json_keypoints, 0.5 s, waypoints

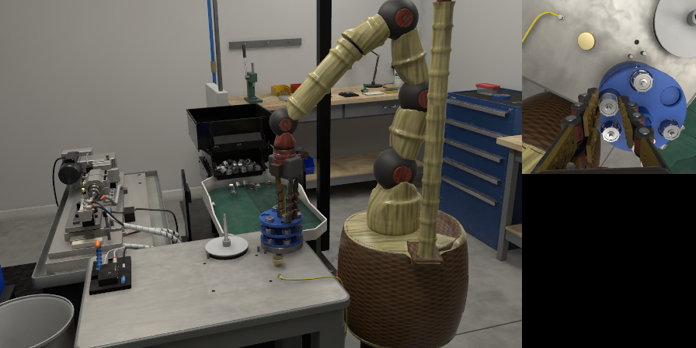R 356 62 130, 0 0 -100, 78 -62 0, 26. Base. Camera 275 1406 690, 11 -95 -31, -99 -10 -4
{"arm": {"points": [356.5, 62.2, 250.3, 338.4, 76.5, 130.3, 374.4, 47.9, 130.3]}, "base": [0.0, 0.0, 0.000]}

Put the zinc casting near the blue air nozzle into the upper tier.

{"arm": {"points": [357.5, 62.2, 237.8, 333.3, 81.1, 117.8, 381.1, 43.1, 117.8]}, "base": [0.2, 0.2, 0.000]}
